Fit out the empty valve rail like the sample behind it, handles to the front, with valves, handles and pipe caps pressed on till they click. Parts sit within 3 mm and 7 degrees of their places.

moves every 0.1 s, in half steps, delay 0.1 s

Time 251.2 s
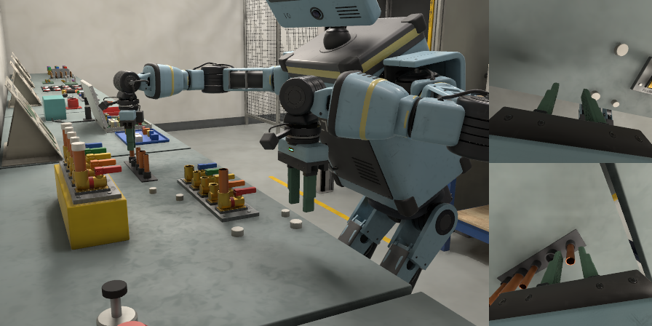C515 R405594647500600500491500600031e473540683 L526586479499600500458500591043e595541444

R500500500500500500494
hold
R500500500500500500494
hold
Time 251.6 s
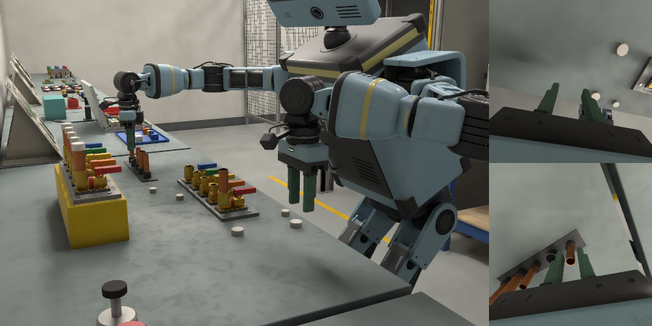C515 R405594647500600500491500600025e473540683 L526586479500600500458500591043e595541444

R500500500500500500494
hold
R500500500500500500495
hold
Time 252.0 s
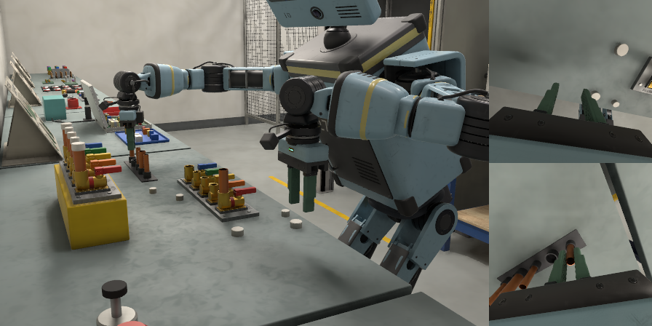C515 R405594647500600500491500600015e473540683 L526586479500600500458500591043e595541444

R500500498500500500495
hold
R500500500
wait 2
R500494500
R500486500
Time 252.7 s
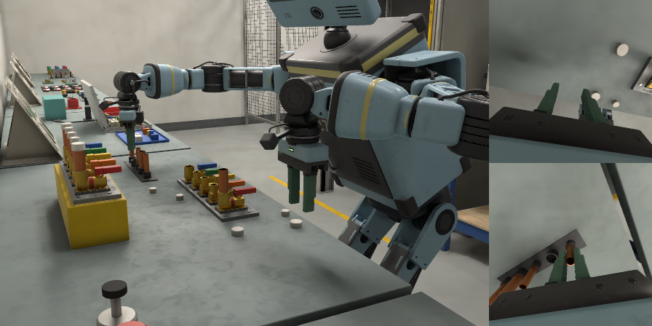C515 R405594647500600500491500600014e473540683 L526586479500600500458500591043e595541444

R500476500
R500466500
R500452500
R502440499
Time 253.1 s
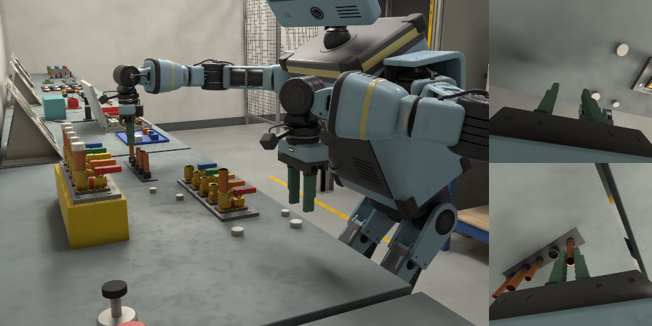C515 R405587647500600500491500600014e473538683 L526586479500600500458500591043e595541444

R510432486
R518434467
R534456445
R549482426
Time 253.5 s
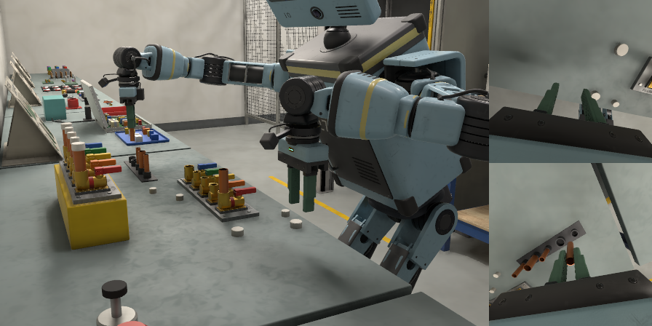C515 R407575644500600500491500600014e473534682 L526586479500600500458500591043e595541444

R557496417
R558498415
R556498415
R556500415e490494475
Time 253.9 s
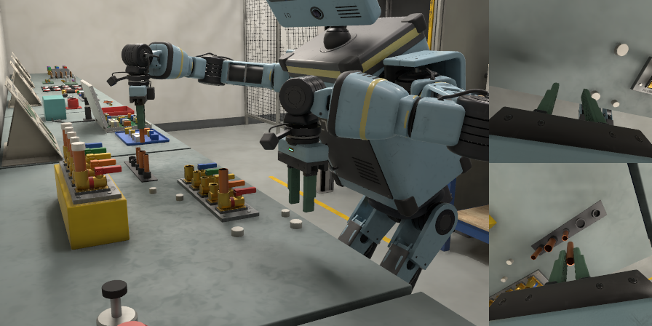C515 R420572624499600500491500600014e471533680 L526586479500600500458500591043e595541444

R555500417
R555500417
R557506419
R555500419
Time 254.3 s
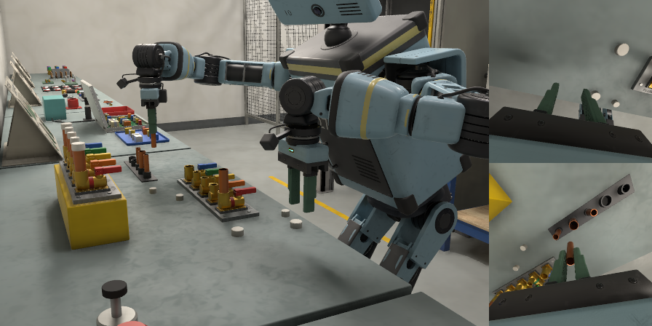C515 R431572608500600500491500600014e469533674 L526586479500600500458500591043e595540444

R555498417
R557498417e485490445
R557498417
R557496419
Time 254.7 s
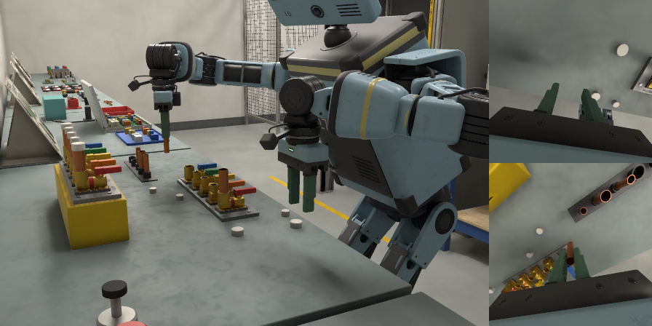C515 R443572590500600500491500600014e465532662 L526586479500600500458500591043e595540444

R555496417498502500500
R558500415
R558500415
R555500417
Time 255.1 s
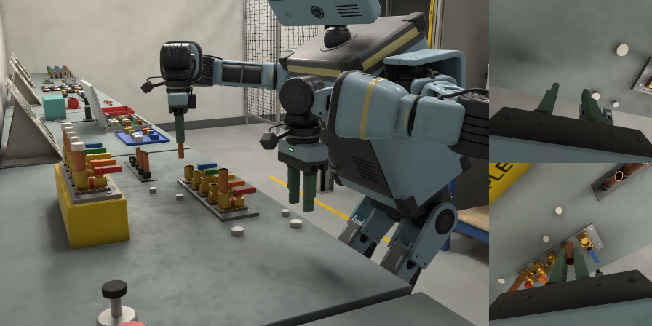C515 R456572572500600500492500600014e463531647 L526586479499600500458500591043e595541444

R555500417
R555500419e510488418
R553498420
R551498428
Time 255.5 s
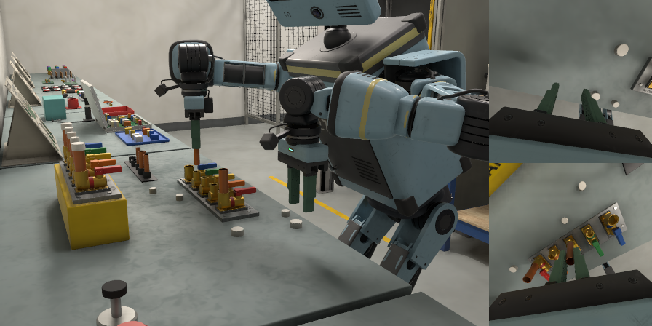C515 R469572551500600500492500600014e464530630 L526586479500600500458500591043e595541444

R544502437
R536510447
R521522466
R510530484
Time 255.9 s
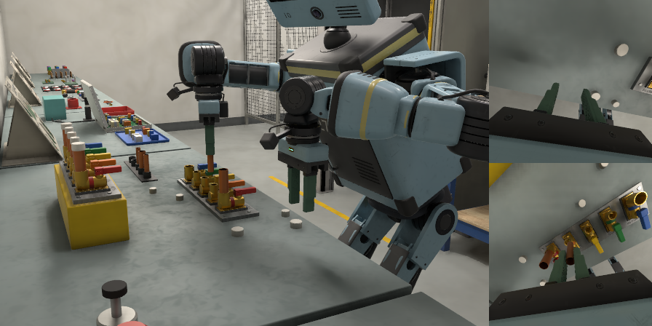C515 R478573538500600500492500600014e468529615 L526586479499600500458500591043e595541444

R503526495
R500516498
R500506500
hold
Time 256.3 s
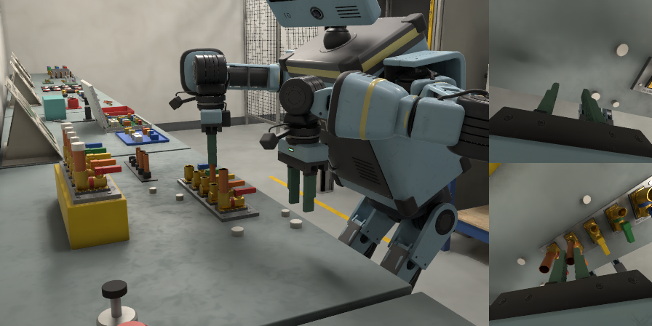C515 R479578537500600499492501600014e468532613 L526586479500600500458500591043e595541444

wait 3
R500502500
R501506502
R501508502
R502510500
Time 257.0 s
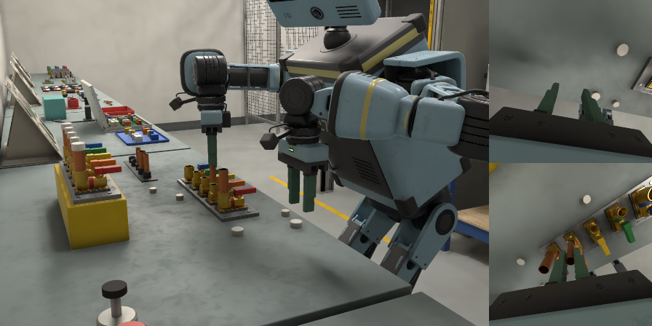C515 R479579537500600499492501600014e468532613 L526586479499600500458500591043e595541444

R502510500
R500508500
R500508500
R500510500
